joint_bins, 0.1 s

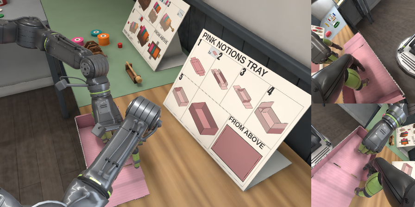R joints 56 35 -58 84 82 -79 -48, 497 -148 821, -1 -17 -98, 6 98 -18, 42, tips 15 8 124, 15 86 125, 6 43 75, -10 40 66, -21 39 60. L joints 68 20 -83 84 85 -63 -34, 449 -20 799, 1 15 -99, 7 99 15, 13, tips 15 -26 124, 15 -65 125, 6 -44 74, -10 -40 66, -21 -39 60. Torso joints 386. Base. Camera 339 -647 1446, 32 70 -64, 91 -42 0

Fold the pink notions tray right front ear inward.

122 138 130 145 128 129 135 112 128 128 128 128 128 128 128 128 128 128 128 128 128 128 128 128 128 128 128 128 128 128 70 128 128 128 128 128 128 128 128 128 128 128 128 128 128 128 128 128 128 128
